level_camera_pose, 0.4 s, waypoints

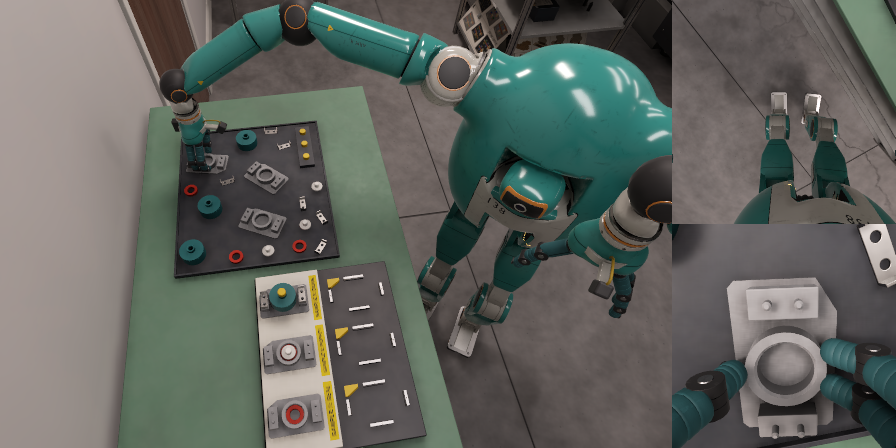R -338 882 756, 1 100 0, -4 0 -100, 42, tips 0 -30 146, 12 29 147, -12 29 147. L 356 609 279, 0 100 0, -87 0 49, 126, tips 0 75 145, 12 -74 147, -12 -74 147. Base. Camera 916, 0 85 53, 100 -1 0
R416720439501600500496500400042t500500500i500500500m500500500 L589652320500600500413500549126t500500500i500500500m500500500 B500500500

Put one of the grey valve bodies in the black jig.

R416719439501600500496500400025t500513495i500490497m500490497
